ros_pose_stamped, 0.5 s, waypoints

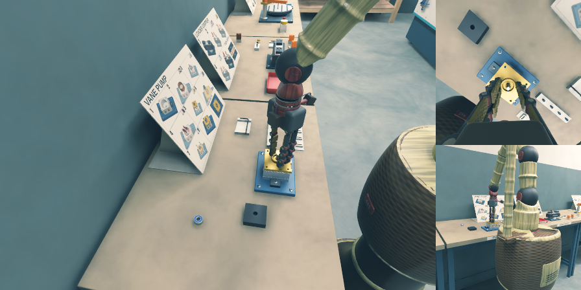R 485 -61 85, 0 0 -100, 61 -79 0, 36. Camera 585 487 613, 11 -73 -67, -99 -11 -4
pose: {position: {x: 0.4847, y: -0.0610, z: 0.0847}, orientation: {x: -0.946, y: -0.325, z: -0.001, w: 0.001}}
gripper: {position: 0.0363}

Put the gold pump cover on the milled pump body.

pose: {position: {x: 0.4848, y: -0.0610, z: 0.0842}, orientation: {x: -0.945, y: -0.327, z: -0.001, w: 0.001}}
gripper: {position: 0.0505}
